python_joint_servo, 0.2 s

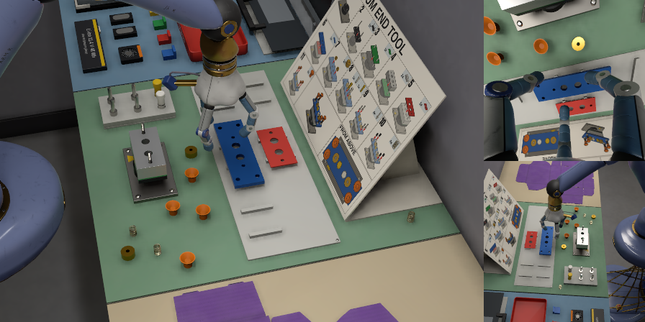R joints 6 32 13 97 -8 53 -33, 538 36 86, -1 0 -100, 73 69 -1, 69, tips 0 -43 146, 37 21 146, -37 22 146. Torso joints 539. Base. Camera 231 -1067 1092, 22 69 -69, 95 -30 0
arm.servo_j([0.099, 0.555, 0.230, 1.690, -0.144, 0.927, -0.570])
arm.gripper.move(0.069)
arm.move_thumb(0.000, -0.043, 0.146)
arm.move_index(0.037, 0.021, 0.146)
arm.move_middle(-0.037, 0.022, 0.146)
torso.move(0.539)
base.move(0.000, 0.000, 0.000)

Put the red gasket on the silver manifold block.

arm.servo_j([0.124, 0.620, 0.259, 1.591, -0.179, 0.958, -0.720])
arm.gripper.move(0.070)
arm.move_thumb(0.000, -0.043, 0.147)
arm.move_index(0.037, 0.022, 0.146)
arm.move_middle(-0.037, 0.021, 0.146)
